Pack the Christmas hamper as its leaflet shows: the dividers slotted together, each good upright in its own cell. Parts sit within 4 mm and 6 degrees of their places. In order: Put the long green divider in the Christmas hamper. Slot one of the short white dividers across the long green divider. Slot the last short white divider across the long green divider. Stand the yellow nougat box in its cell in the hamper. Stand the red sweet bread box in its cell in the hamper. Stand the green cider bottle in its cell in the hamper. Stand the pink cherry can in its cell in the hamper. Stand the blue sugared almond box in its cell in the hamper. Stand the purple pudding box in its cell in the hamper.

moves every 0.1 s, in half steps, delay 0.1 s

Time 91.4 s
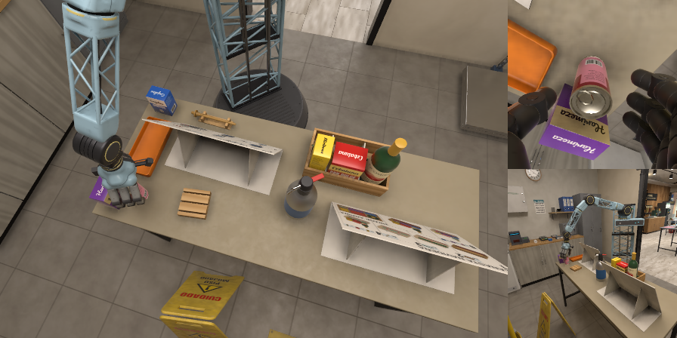C567 R388721333486599497523500403083t500446676i530553678m500552678r470552678e438563397

Rt500499500i500496500
Rt500501500r500498500
Rt500504500i500499500r500498500
Rt500512500i500499500m500489500r500489500
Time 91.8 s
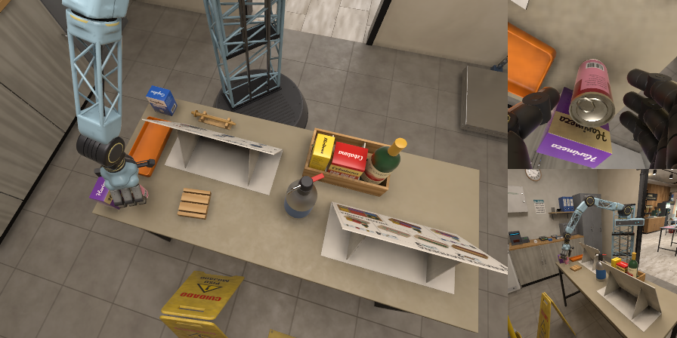C567 R388722333486599497523500403079t500447676i530549678m500550678r470549678e438564397

Rt500516502m500492502r500492502
Rt500525497m500484498r500485498
Rt500525495m500485497r500485497
Rt500525494m500485497r500485497
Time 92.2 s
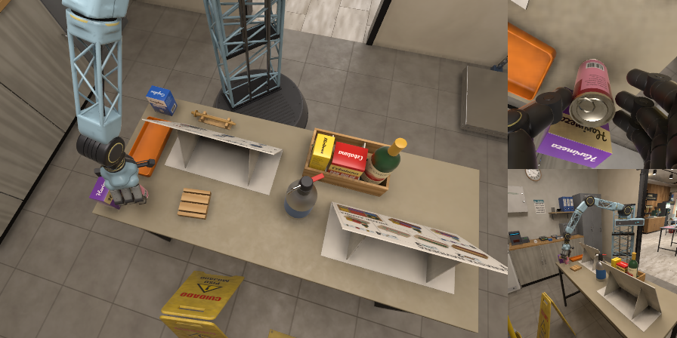C567 R388722333486599497523500403048t500466676i530549678m500538678r470536678e438564397

Rt500524492m500485497r500485496
Rt500525491
Rt500523491m500483496
Rr500484496
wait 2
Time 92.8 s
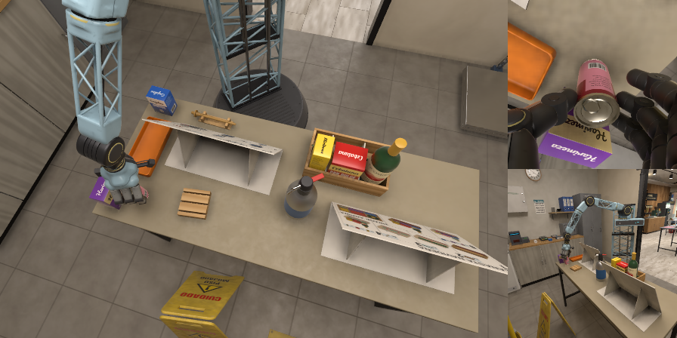C567 R388722333486599497523500403046t500470675i530549678m500539678r470535677e438564397

R500482500
R500462500
R500432498
R500406502
R500382500
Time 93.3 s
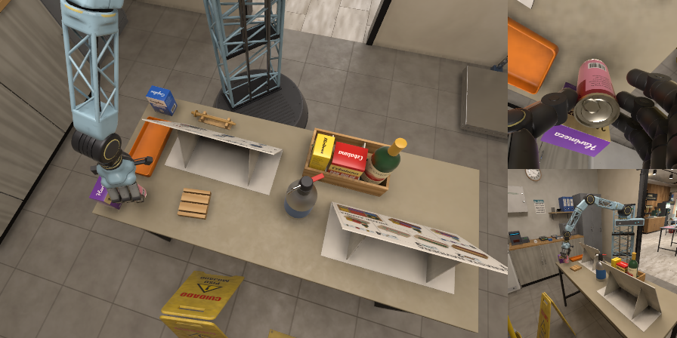C567 R388715333486599497523500403046t500470675i530549678m500539678r470535677e438558399

R502368502
R508362502
R516362503502498498500
R528366509500494500500
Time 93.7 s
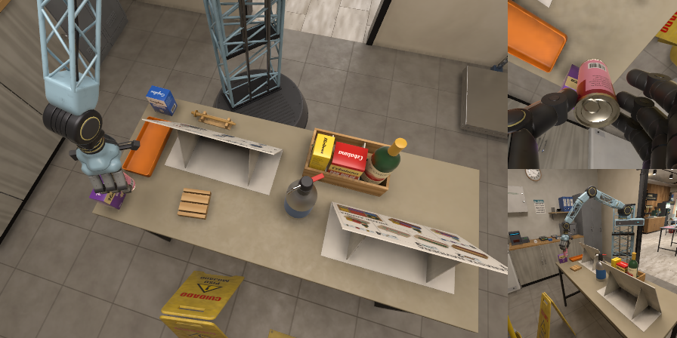C567 R389690334486599496523500403046t500470675i530549678m500539678r470535677e442539405

R543370514500492500500
R567384524500488500500
R587402529500484500500
R603422534498480500500
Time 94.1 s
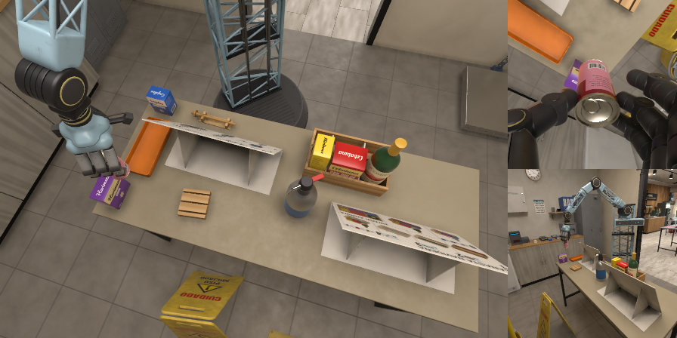C567 R398664336486599495529499404045t500470675i530549678m500539678r470535677e450518415

R614438538498478500500
R624456541498478500500
R628472543500476500500
R628482541500476500500
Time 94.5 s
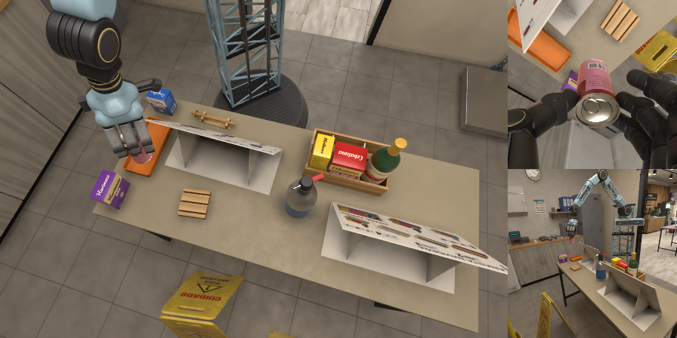C567 R424650345486599490545497411045t500470675i530549678m500539678r470535677e466498429

R626488539498476500500
R630492539496476498500
R632496541498474498500
R630496541498474500500
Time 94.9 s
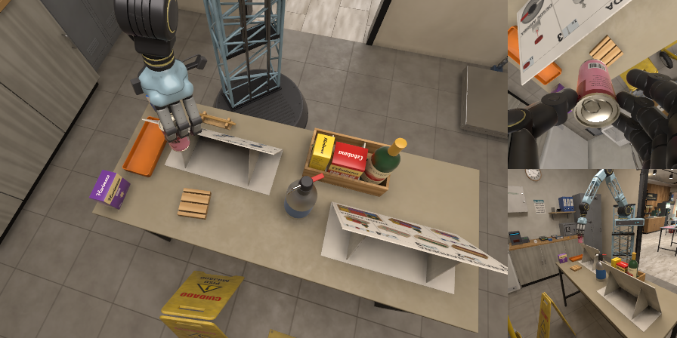C567 R447648352488598486558495419045t500470675i530549678m500539678r470535677e475491434

R628498541498476500500
R628496541498476498500
R628494539498476498500
R629492537496476498500
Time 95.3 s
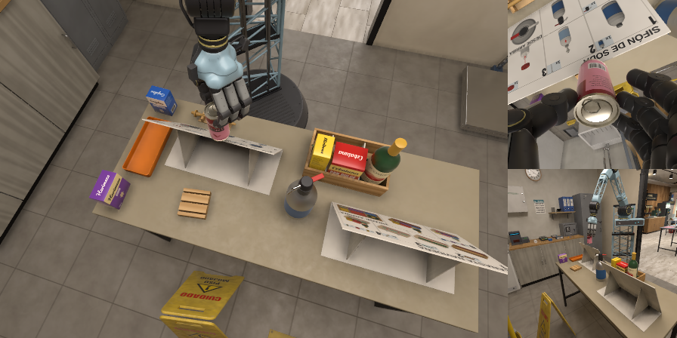C567 R474648361491598482572494431045t500470675i530549678m500539678r470535677e487486440

R631492535496476498500
R631496535498476498500
R627502535498476498500
R623508537498476498500
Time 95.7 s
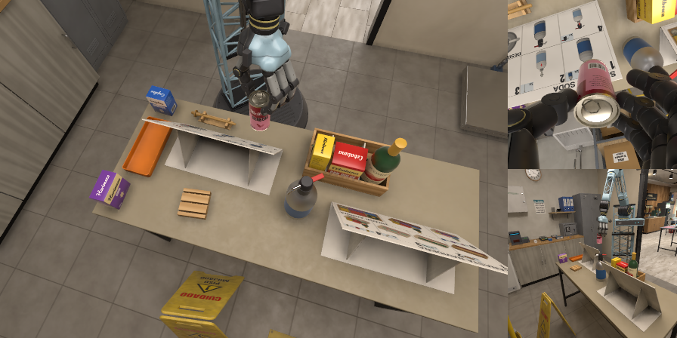C567 R501647368495597478583492444045t500470675i530549678m500539678r470535677e499482446

R622514537498476498500
R607522536498478498500e544506494
R591530533498480496500
R579536529498484496500
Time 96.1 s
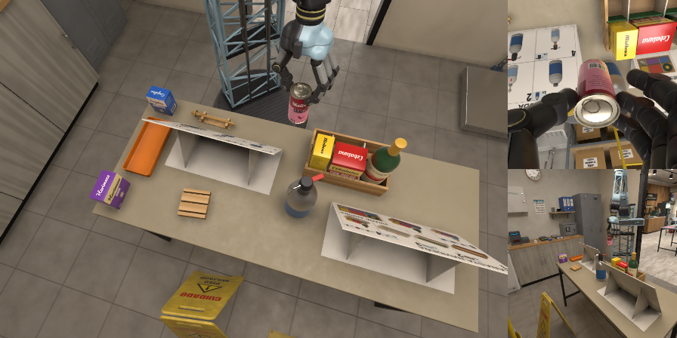C567 R526650376499597476591491459045t500470675i530549678m500539678r470535677e510482447

R571544525498486498500
R567552523498488498500
R559558520498488498500
R549570516498490498500
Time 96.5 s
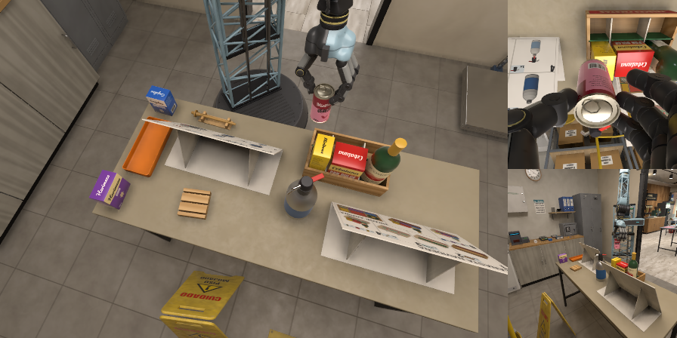C567 R542659381503597475594489469045t500470675i530549678m500539678r470535677e524486443

R543582516498492500500
R533592513498494500500
R520592505
R506590502e572580451
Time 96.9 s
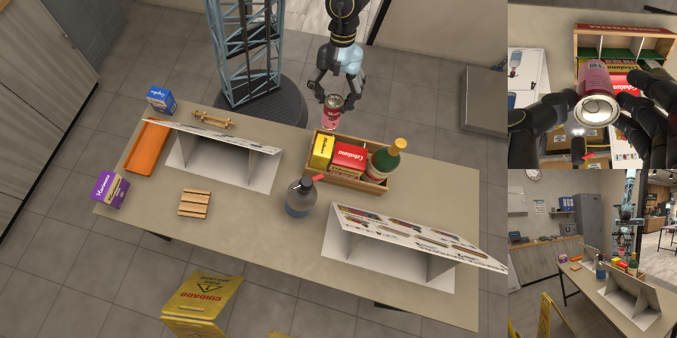C567 R551676384505597474596488475045t500470675i530549678m500539678r470535677e545498436

R498586502e560578454
R496574502e553572462
R498558502500498500500e541558472
R500536498
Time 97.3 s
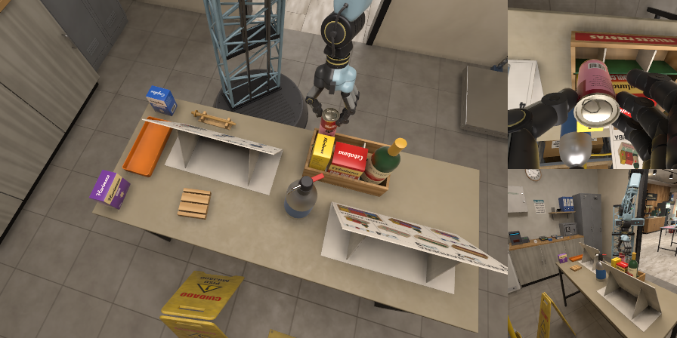C567 R552694384505596474596488476045t500470675i530549678m500539678r470535677e559514426

R498514498
hold
hold
hold
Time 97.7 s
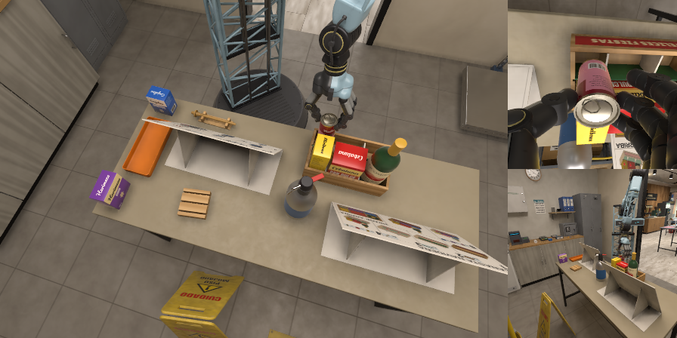C567 R552699384505597474596488476045t500470675i530549678m500539678r470535677e562519423

R500508500500500498500
R498516502
R498518502
R498516502
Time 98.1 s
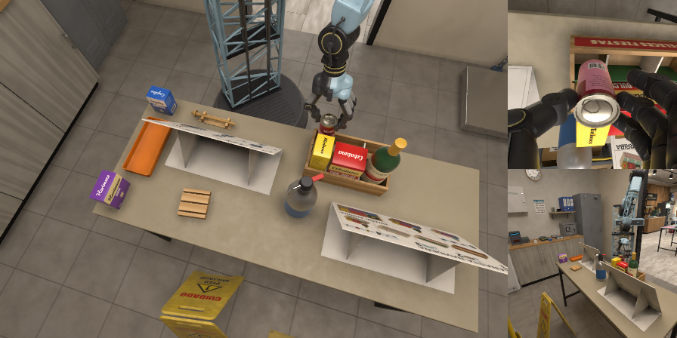C567 R552701384506596475596487476045t500470675i530549678m500539678r470535677e563522422

R496512508
R492510512
R494510508
R498514502
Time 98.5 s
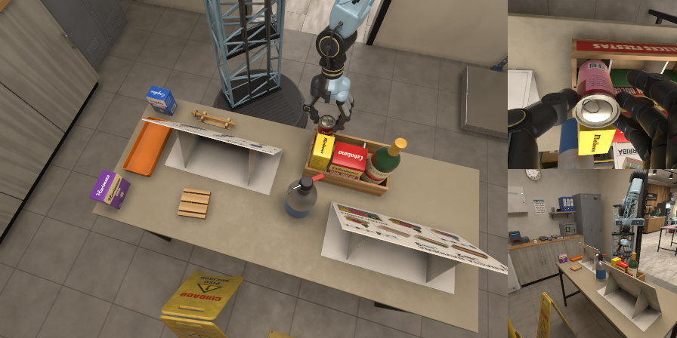C567 R551704386506596474596487476045t500470675i530549678m500539678r470535677e564524421

R504522492506500504500
R507528486510500506500
R507536482512500508500
R507540484512500506500
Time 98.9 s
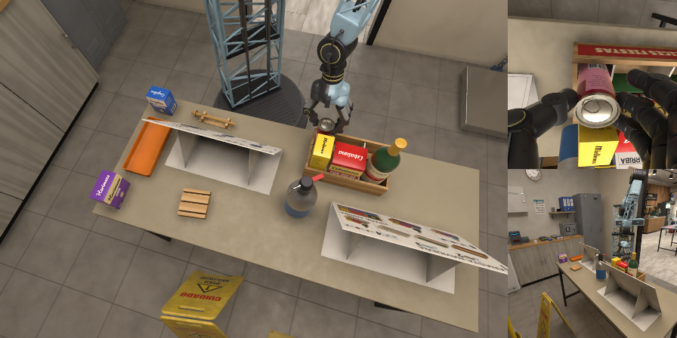C567 R551709384504597478597491476045t500471675i530549678m500539678r470535677e564528418

R506540490510500504500
R502538496
R500530502
R500520502
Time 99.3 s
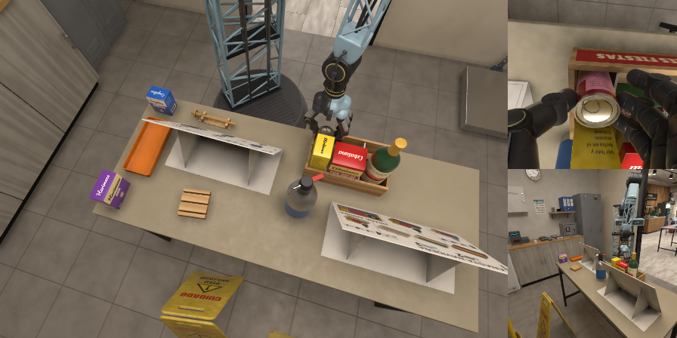C567 R552718382501599485597495475045t500470675i530549678m500539678r470535677e560535410

R500512500
R500508500
hold
hold
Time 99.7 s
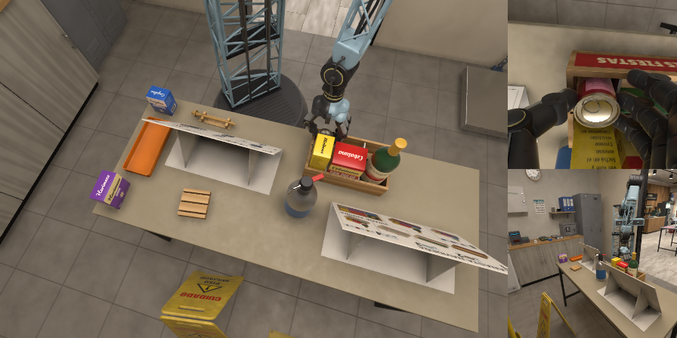C567 R552721382501599485597495475045t500471675i530549678m500539678r470535677e562538409

hold
hold
R500502500t500511496m500491498r500492498
R500502502t500499500m500499500r500499500
Ri500501500m500501500r500501500
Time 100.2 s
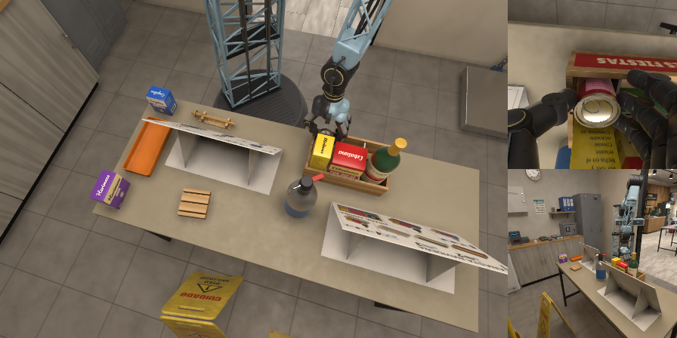C567 R553721382501599485597495475046t500471675i530549678m500540678r470535677e562539409

hold
R498500500t500499500i500502500
Ri500502500m500501500r500501500
R500498500t500495500i500506500m500504500r500504500
R500496500t500485501i500508500m500509500r500509500
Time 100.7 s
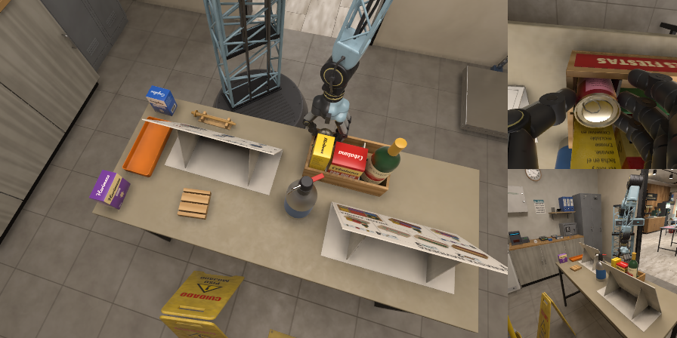C567 R552721383501599485597495475051t500468675i530551678m500542678r470538678e562539409

R500494500t500481501i500511500m500511500r500512501
R500492500t500482501i500511500m500511500r500512501
R500484500t500485500i500511499m500510499r500511500
R500468500t500487500i500511500m500510500r500510500
